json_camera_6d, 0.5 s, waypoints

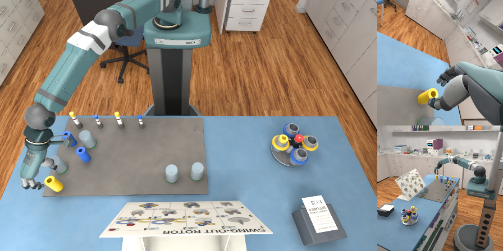R -481 177 761, -4 56 83, -49 71 -50, 44, tips 15 18 124, 21 76 125, 4 77 125. Base. Camera 862, 4 -56 -83
{"arm": {"position": [-0.481, 0.177, 0.761], "rotation": [0.870, 0.427, -0.247, -0.492, 0.711, -0.502], "gripper": 0.044, "thumb": [0.015, 0.018, 0.124], "index": [0.021, 0.076, 0.125], "middle": [0.004, 0.077, 0.125]}, "base": [0.000, 0.000, 0.000]}

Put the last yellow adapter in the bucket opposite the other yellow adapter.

{"arm": {"position": [-0.487, 0.182, 0.768], "rotation": [0.866, 0.432, -0.252, -0.499, 0.705, -0.504], "gripper": 0.045, "thumb": [0.015, 0.017, 0.124], "index": [0.021, 0.076, 0.125], "middle": [0.004, 0.078, 0.125]}, "base": [0.000, 0.000, 0.000]}
